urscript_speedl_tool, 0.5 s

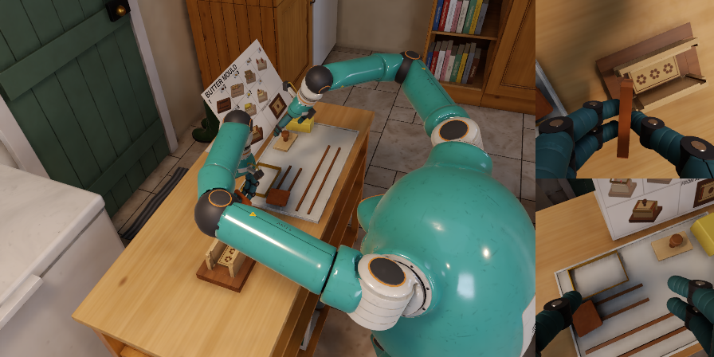R 3 799 1067, -37 86 35, 69 0 72, 81, tips 0 -50 146, 12 48 146, -12 48 147. L -136 855 821, -7 99 -11, -74 -13 -67, 3, tips 0 11 145, 12 -10 147, -12 -10 147. Base. Camera 1855, -5 69 72, 100 7 0

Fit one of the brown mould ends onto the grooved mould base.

speedl(in_tool([0.000, 0.000, 0.000, 0.00, 0.00, 0.00]), a=5) # right
rq_move(90) # right
set_thumb([0.000, 0.000, 0.000]) # right
set_index([0.000, 0.000, 0.000]) # right
set_middle([0.000, 0.000, 0.000]) # right
speedl(in_tool([0.003, 0.040, 0.047, 0.29, 0.23, -0.73]), a=5) # left
rq_move(255) # left
set_thumb([0.000, 0.000, 0.000]) # left
set_index([0.000, 0.000, 0.000]) # left
set_middle([0.000, 0.000, 0.000]) # left
set_base([0.000, 0.000, 0.000])
